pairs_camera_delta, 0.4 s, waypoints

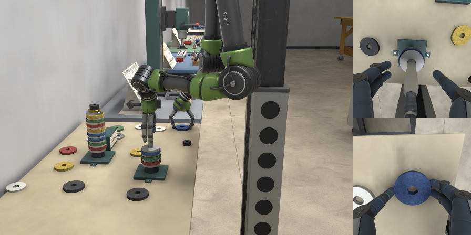R 29 43 1965, 1 96 29, 100 0 -3, 69, tips 0 -43 145, 12 43 147, -12 43 147. L -97 61 1408, 1 96 29, 12 -29 95, 84, tips 0 51 146, 12 -50 147, -12 -50 147. Base. Camera 631, -1 -96 -29

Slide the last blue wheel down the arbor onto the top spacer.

R: position x=+0 y=-9 z=-3 grip=-15 thumb thumb_x=+0 thumb_y=+10 thumb_z=-1 index index_x=+0 index_y=-8 index_z=-1 middle middle_x=+0 middle_y=-8 middle_z=-1 | L: position x=+0 y=-13 z=-4 grip=+1 thumb thumb_x=+0 thumb_y=+0 thumb_z=+0 index index_x=+0 index_y=+0 index_z=+0 middle middle_x=+0 middle_y=+0 middle_z=+0 | base forward=+0 left=+0 turn_left=+0.0
